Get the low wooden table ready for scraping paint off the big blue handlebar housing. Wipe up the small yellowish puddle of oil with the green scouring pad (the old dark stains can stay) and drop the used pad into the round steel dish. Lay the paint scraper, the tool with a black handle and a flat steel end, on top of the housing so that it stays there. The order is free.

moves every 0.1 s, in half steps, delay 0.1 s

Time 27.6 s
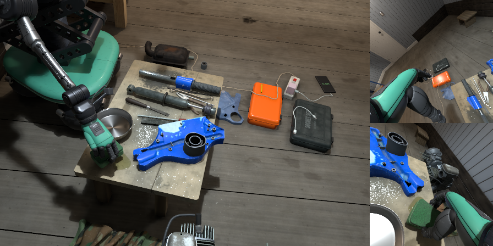C548 R447721413500600500565500424048t515511625i524574626m506575626r490540563l478539557e377629480 L519627534500600500400500509096t515512623i521394624m504394625r487393622l472396602e460614607

R516504500499540502500r500500501
R518510505499534502500l500500501
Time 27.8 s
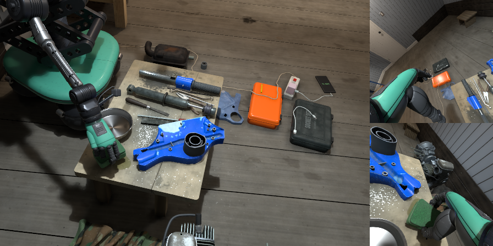C548 R449722413500600500554500416048t515511625i524574626m507575626r490540564l479539558e383633487 L519627534500600500400500509096t515512623i521394624m504394625r487393622l472396602e460614607

R522520510499520502500
R522530514499508502500
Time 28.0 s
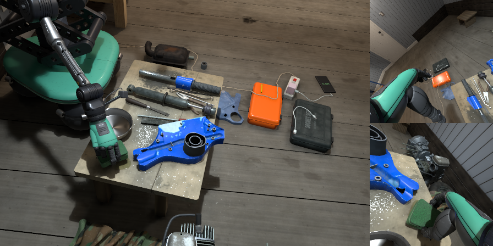C548 R451723413500600500544500410048t515511625i524574626m507575626r490540564l478539558e389636492 L519627534500600500400500509096t515512623i521394624m504394625r487393622l472396602e460614607

R514530512
R508522507500500500500
